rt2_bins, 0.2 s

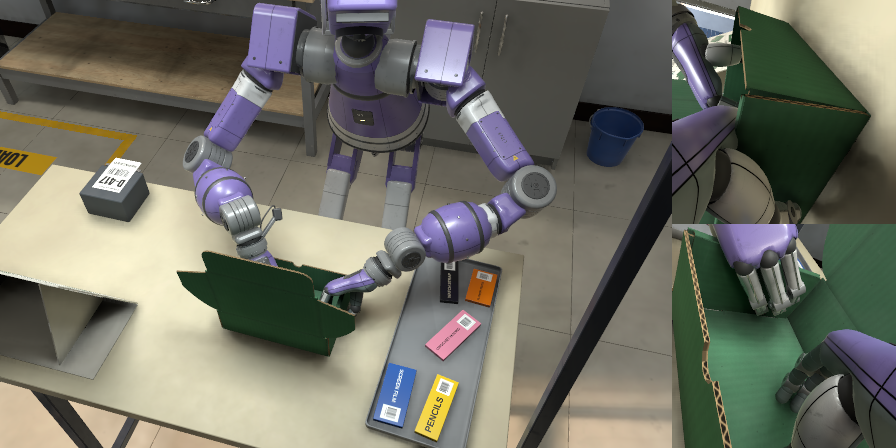R 532 -67 818, 1 -1 -100, 70 72 0, 42, tips 14 18 124, 21 76 125, 4 76 125, -12 76 122. L 560 77 828, 65 -3 -76, -3 100 -7, 5, tips 15 -38 124, 21 -57 124, 5 -59 125, -12 -61 122. Base. Camera 1225 287 1916, -64 -20 -74, -28 96 -2

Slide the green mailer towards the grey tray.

0 128 128 128 128 128 128 140 128 128 128 128 128 128 128 128 128 128 128 128 128 128 124 128 128 128 255 127 135 130 128 125 129 128 125 129 128 127 129 128 128 128
